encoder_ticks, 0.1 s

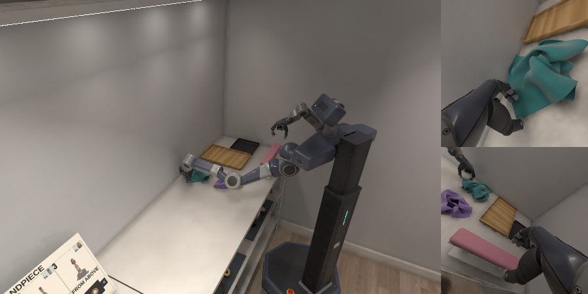R joints 32 81 -52 113 66 -104 42, 441 -80 261, 0 0 -100, 91 41 0, 61, tips 15 9 125, 24 84 125, 6 85 125, -10 40 66, -21 39 60. L joints 48 66 -41 32 64 -66 -50, 630 500 25, 0 0 -100, -96 28 0, 40, tips 15 -19 124, 23 -73 125, 6 -75 125, -10 -40 65, -21 -39 59. Torso joints 522. Base. Camera -753 1221 1179, 71 -49 -51, -56 -83 2
2408,2970,1459,3336,2797,868,2526,61,15,9,125,24,84,125,6,85,125,-10,40,66,-21,39,60,2592,2804,1585,2412,2778,1300,1483,40,15,-19,124,23,-73,125,6,-75,125,-10,-40,65,-21,-39,59,522,0,0,2048

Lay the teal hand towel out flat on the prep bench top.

2407,2970,1459,3335,2796,868,2526,61,15,9,125,24,85,125,6,85,125,-10,40,66,-21,39,60,2586,2799,1587,2396,2776,1314,1470,32,15,-22,124,23,-73,125,6,-74,125,-10,-40,65,-22,-39,59,522,0,0,2048
